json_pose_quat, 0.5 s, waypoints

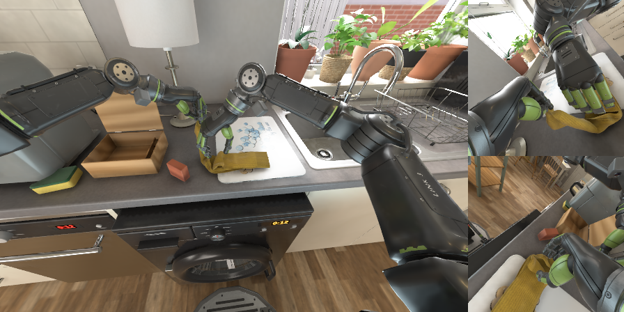R 474 4 74, 0 0 -100, -15 99 0, 37, tips 15 21 124, 21 73 125, 4 73 125, -13 73 122, -27 75 109. L 573 51 131, 13 -31 -94, -37 86 -34, 0, tips 10 -49 122, 21 -44 123, 4 -53 128, -13 -47 121, -28 -49 110. Base. Head -6 42. Camera 107 -8 385, 74 -8 -67, -11 -99 0
{"right": {"position": [0.474, 0.004, 0.074], "rotation": [0.000, -0.073, 0.997, -0.001], "gripper": 0.037, "thumb": [0.015, 0.021, 0.124], "index": [0.021, 0.073, 0.125], "middle": [0.004, 0.073, 0.125], "ring": [-0.013, 0.073, 0.122], "little": [-0.027, 0.075, 0.109]}, "left": {"position": [0.573, 0.051, 0.131], "rotation": [0.033, -0.199, 0.965, -0.169], "gripper": 0.000, "thumb": [0.010, -0.049, 0.122], "index": [0.021, -0.044, 0.123], "middle": [0.004, -0.053, 0.128], "ring": [-0.013, -0.047, 0.121], "little": [-0.028, -0.049, 0.110]}, "base": [0.000, 0.000, 0.000], "head": [-0.107, 0.731]}

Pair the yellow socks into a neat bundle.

{"right": {"position": [0.491, -0.074, 0.121], "rotation": [-0.005, -0.034, 0.997, 0.062], "gripper": 0.048, "thumb": [0.015, 0.014, 0.124], "index": [0.021, 0.079, 0.125], "middle": [0.004, 0.079, 0.125], "ring": [-0.013, 0.079, 0.122], "little": [-0.028, 0.082, 0.109]}, "left": {"thumb": [0.018, -0.072, 0.109], "index": [0.019, -0.031, 0.117], "middle": [0.005, -0.038, 0.120], "ring": [-0.013, -0.048, 0.121]}, "base": [0.000, 0.000, -0.001]}
